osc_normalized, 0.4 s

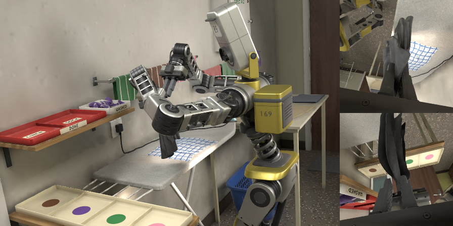R 319 186 1216, 5 64 -77, -100 4 -2, 16. L 314 244 1148, 0 -55 -84, 100 0 0, 9. Base. Camera -568 1483 1513, 55 -80 -24, -84 -54 -10

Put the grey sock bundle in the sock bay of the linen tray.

[0.000, 0.001, 0.227, 0.000, 0.000, 0.000, 0.71, 0.002, 0.001, 0.228, 0.000, 0.000, 0.000, 0.86, 0.000, 0.000, 0.000]
